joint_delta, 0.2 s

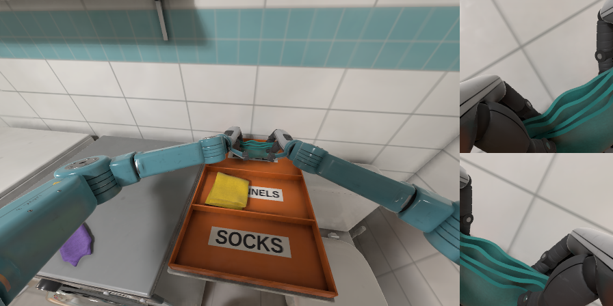R joints 77 32 -77 93 13 -46 84, 679 -69 87, 44 35 -83, 88 1 48, 6, tips 15 32 125, 22 53 126, 4 54 127. L joints 78 26 -79 91 10 -55 85, 677 46 85, 46 -26 -85, -88 0 -48, 7, tips 15 -31 125, 21 -53 126, 4 -54 126. Torso joints 251. Base. Head 9 40. Camera 175 12 465, 76 11 -65, 15 -99 0

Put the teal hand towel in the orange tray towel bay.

R478504508513453503520494t503521493i498489496m501492496 L481504502516453493523493t502480493i499513495m501506497 E500500
